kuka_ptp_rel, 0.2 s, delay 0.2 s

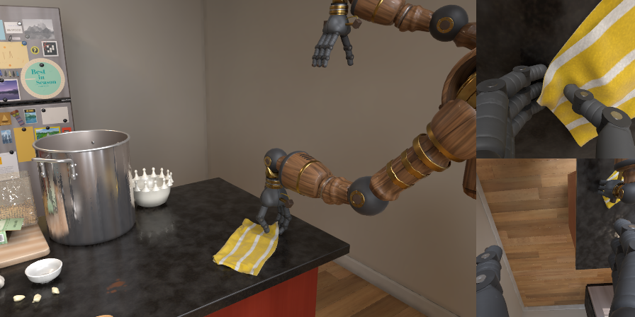R joints 111 -21 6 8 -116 -67, 666 14 1461, 0 0 -100, 0 100 0, 126, tips 0 -75 145, 23 74 147, 0 74 147, -23 74 147. L joints 37 4 60 1 -97 -102, 652 283 933, 0 4 -100, 17 98 4, 20, tips 0 19 145, 23 -19 147, 0 -19 147, -23 -18 146. Torso joints 909. Camera -248 1031 1514, 79 -54 -28, -56 -83 0

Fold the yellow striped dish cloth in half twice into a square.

L: PTP_REL {A1 -0.01, A2 0.09, A3 0.01, A4 -0.23, A5 0.09, A6 -0.06}
L: GRIP(0.0)
L: SET_thumb({thumb_x 0.0, thumb_y -13.4, thumb_z -6.1})
L: SET_index({index_x 0.0, index_y 7.1, index_z -3.1})
L: SET_middle({middle_x 0.0, middle_y 7.1, middle_z -3.2})
L: SET_ring({ring_x 0.0, ring_y 6.8, ring_z -3.0})
